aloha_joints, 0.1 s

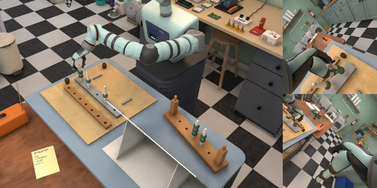R joints 54 139 -19 114 148 -74 40, 411 -376 292, 0 0 -100, 100 0 0, 81, tips 13 -10 103, 18 89 104, 3 90 105. L joints 110 25 -72 76 92 -96 98, 602 -82 112, 0 1 -100, -99 13 0, 22, tips 13 -22 104, 18 -57 105, 3 -57 105. Torso joints 159. Base. Camera 1132 942 993, -50 -53 -69, -75 66 4
[1.928, 0.438, -1.261, 1.333, 1.604, -1.671, 1.716, 0.28, 0.013, -0.022, 0.104, 0.018, -0.057, 0.105, 0.003, -0.057, 0.105, 0.945, 2.428, -0.334, 1.983, 2.582, -1.288, 0.704, 1.00, 0.013, -0.010, 0.103, 0.018, 0.089, 0.104, 0.003, 0.090, 0.105, 0.159, 0.000, 0.000, 0.000]

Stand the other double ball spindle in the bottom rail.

[1.928, 0.438, -1.261, 1.332, 1.604, -1.671, 1.716, 0.21, 0.013, -0.026, 0.104, 0.018, -0.053, 0.105, 0.003, -0.053, 0.105, 0.945, 2.427, -0.333, 1.983, 2.582, -1.288, 0.705, 1.00, 0.013, -0.010, 0.103, 0.018, 0.089, 0.104, 0.003, 0.090, 0.105, 0.159, 0.000, 0.000, 0.000]
